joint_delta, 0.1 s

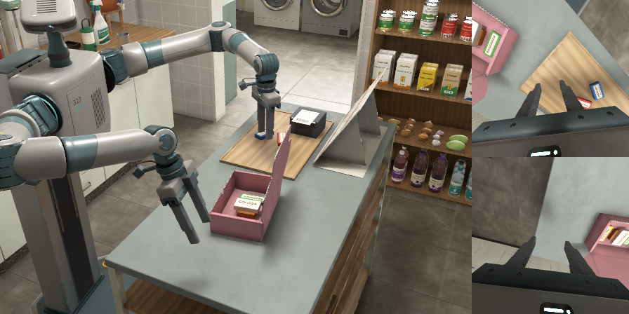R joints 121 54 -119 114 -93 68 -122, 629 -313 181, 35 1 -94, -2 100 0, 75. L joints 99 47 -96 96 -84 89 -88, 633 299 137, 0 0 -100, -68 73 0, 49. Torso joints 715. Base. Camera 1034 -1204 992, -28 81 -52, 95 31 -1

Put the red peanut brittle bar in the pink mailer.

R501499500499501501500500 L511562482442499504699500 T499 B500500500
